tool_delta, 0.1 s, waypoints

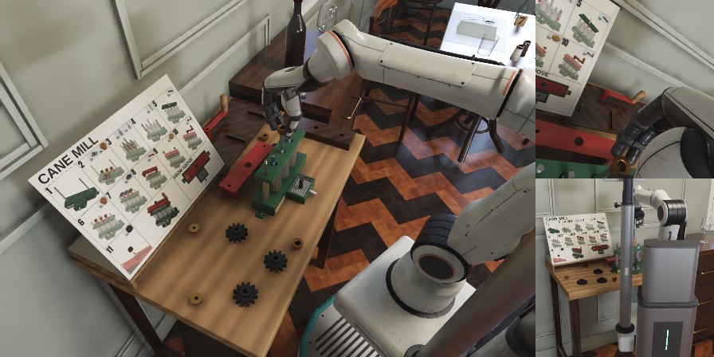R 39 569 722, 1 100 3, -63 -2 78, 19, tips 22 46 177, 33 86 178, 8 87 178, -14 61 79, -31 59 72. Camera 792, 0 73 69, 100 0 0

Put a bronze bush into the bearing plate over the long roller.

R501500535500500500484t500508498i499496499m500496498r500500500l501500501
